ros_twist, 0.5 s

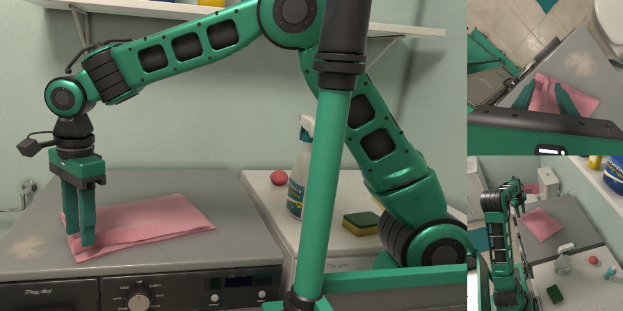R 446 561 901, 0 0 -100, 79 62 0, 51. Camera -219 408 1266, 94 -21 -28, -20 -98 7

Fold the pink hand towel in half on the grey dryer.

twist: {linear: {x: 0.002, y: -0.001, z: -0.001}, angular: {x: -0.01, y: 0.00, z: -0.12}}
gripper: {position: 0.051}
